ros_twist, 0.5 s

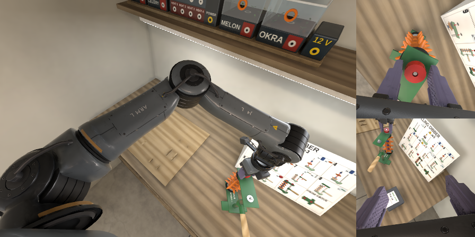R 542 -398 553, 30 66 -69, 94 -10 32, 94. L 537 76 227, 0 0 -100, 95 -33 0, 42. Base. Camera 200 63 840, 32 52 -79, 85 -53 0

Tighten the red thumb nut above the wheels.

right_twist: {linear: {x: 0.000, y: 0.000, z: 0.000}, angular: {x: 0.00, y: 0.00, z: 0.00}}
right_gripper: {position: 0.094}
left_twist: {linear: {x: -0.001, y: 0.001, z: 0.001}, angular: {x: 0.00, y: 0.00, z: 2.08}}
left_gripper: {position: 0.042}
cmd_vel: {linear: {x: 0.000, y: 0.000}, angular: {z: 0.000}}
